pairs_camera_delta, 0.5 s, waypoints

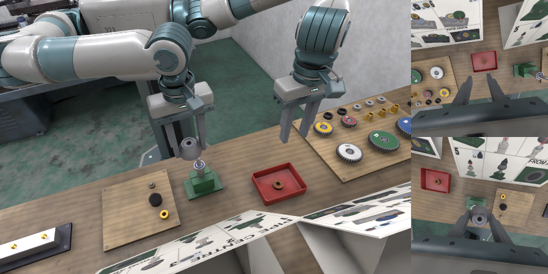R -40 27 594, 8 68 73, -94 28 -16, 56. L 222 -7 597, 8 68 73, -95 26 -14, 43. Base. Camera 644, -8 -68 -73

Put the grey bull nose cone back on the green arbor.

R: position x=+16 y=+6 z=+19 rotation rx=+0.0 ry=+0.2 rz=-0.2 grip=-10 | L: position x=-1 y=+0 z=+0 rotation rx=-0.1 ry=+0.0 rz=+0.0 | base forward=+0 left=+0 turn_left=+0.0
